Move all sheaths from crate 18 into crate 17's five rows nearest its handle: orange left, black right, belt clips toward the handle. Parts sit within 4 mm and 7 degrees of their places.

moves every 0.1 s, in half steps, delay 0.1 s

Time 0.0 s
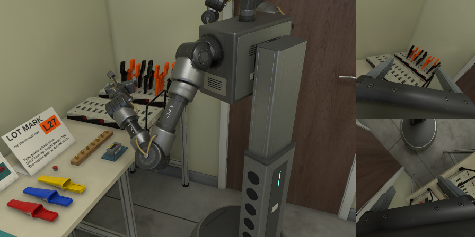C528 R541629637500600500424500435110e581543682 L435630584485507599597484516110e476656471

hold
B500500502
B498500507
B497500515
B495500522
L500500496 B494500530
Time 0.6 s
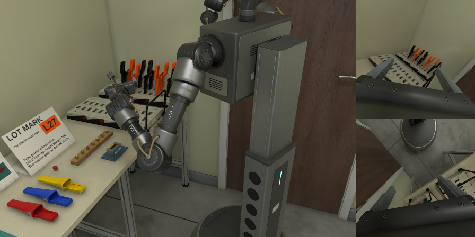C528 R539629635500600500426500432110e577543681 L435630578482507598597484519110e479656467

B492500537
R499500498 B490500545
B488499551
L501498497 B487499556
B486499562
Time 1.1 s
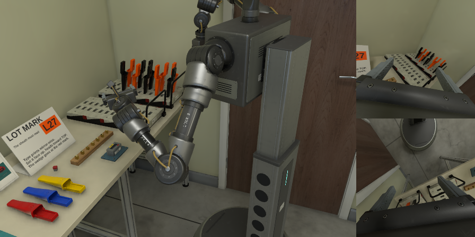C528 R529629624500600500438500421110e558543675 L435630551466507594592483535110e498656448

B485499567
B484499573
L501500497 B483499576
R499498498 B483499580
B482498583
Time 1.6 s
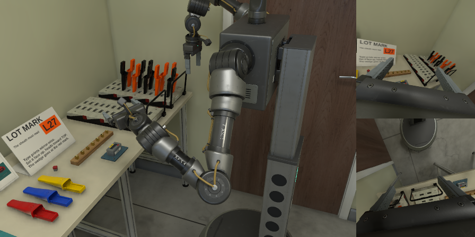C528 R518629606500600500458500409110e538543665 L443630514446507584582483555110e524656430

B481498586
B480498588
B480498587
R503500501 B480498588
B481498588
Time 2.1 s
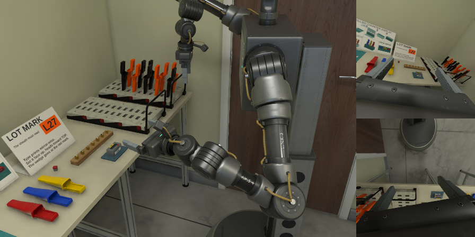C528 R509628576500600500491500400110e507543635 L471630464421507561559483579110e579656411

B481498589
B481498587
B481498583
B481498582
B482498580
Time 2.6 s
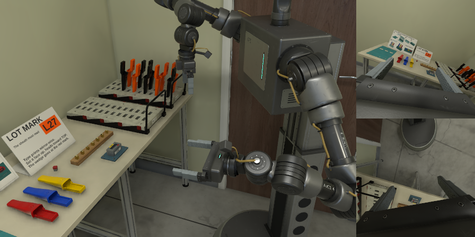C528 R511629550500600500519500402110e493543610 L505630432407507536535483592110e618656411

B484498575
B485498571
B485499565
B486499560
L499498503 B488499555
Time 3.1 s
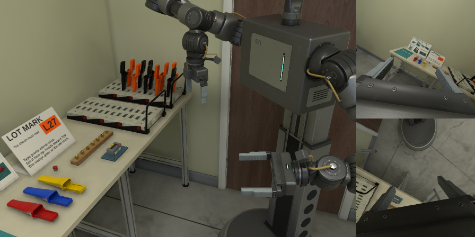C528 R518629528500600500543500410110e486543580 L543630412401507511510483598110e659656421

B490499550
B491499543
R496502501 B492499536
L496500501 B494499528
R500500504 B496499521
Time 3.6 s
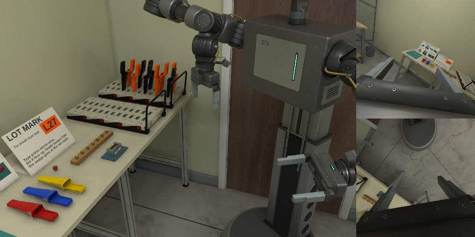C528 R525629516500600500557500418110e485543560 L568630405400507496494483598110e683656433

B497499514
L496500501 B499499508
hold
R498500501
hold
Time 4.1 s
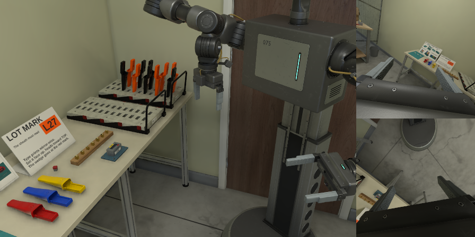C528 R527629514500600500560500420110e485543556 L573630404401507492491484598110e688656437

L500500500
hold
hold
hold
hold
R479506491491502504460e496496517 B500500500
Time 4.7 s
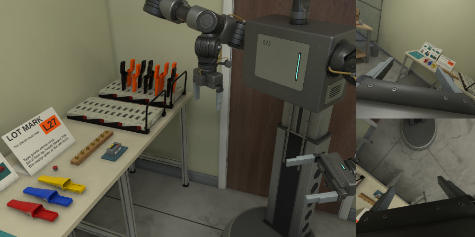C528 R527629514500600500560500420110e485543556 L573630404401507492491484598110e688656437

R454514482478504509460e491498536
R417524471461514516460e473520562
R391530466447524519463e461550580
R371532470438544518500e453574599
R367528480435558515500
